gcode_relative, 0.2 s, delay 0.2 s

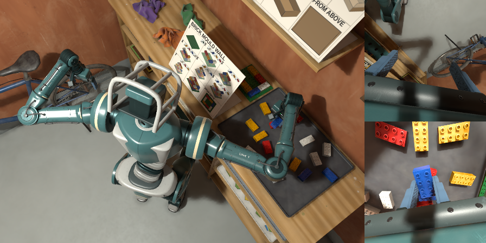R 292 -545 90, 1 0 -100, 54 84 0, 31. L 200 424 118, 0 0 -100, 0 100 0, 110. Base. Camera -392 -274 1320, 40 13 -91, 29 -96 0

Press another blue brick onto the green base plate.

T1 G91 G1 X39.1 Y25.7 Z-2.4 A-0.2 B0.2 C-0.5 S22.6
